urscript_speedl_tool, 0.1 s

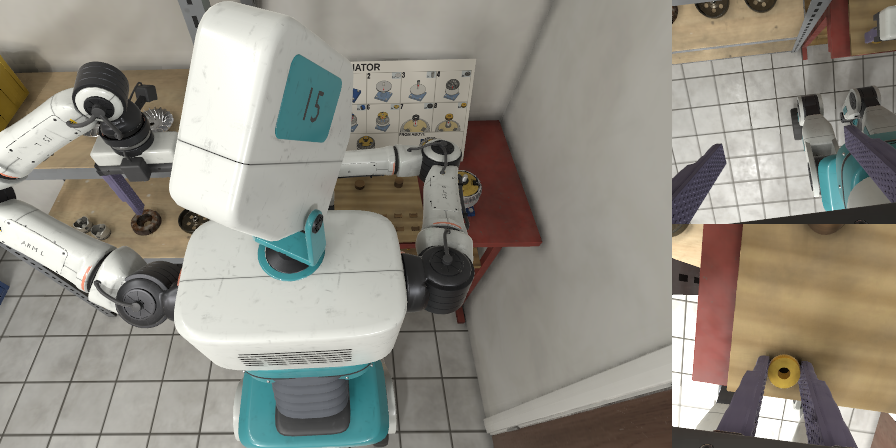R -86 885 568, 0 100 0, 100 0 2, 33. L -326 581 433, 0 100 0, 100 0 4, 128. Base. Camera 912, -2 83 55, 100 2 0

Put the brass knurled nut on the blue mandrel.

speedl(in_tool([0.009, 0.020, -0.060, 0.00, 0.00, 0.00]), a=5) # right
rq_move(254) # right
speedl(in_tool([0.000, 0.000, 0.000, 0.00, 0.00, 0.00]), a=5) # left
rq_move(0) # left
set_base([0.000, 0.000, 0.00])
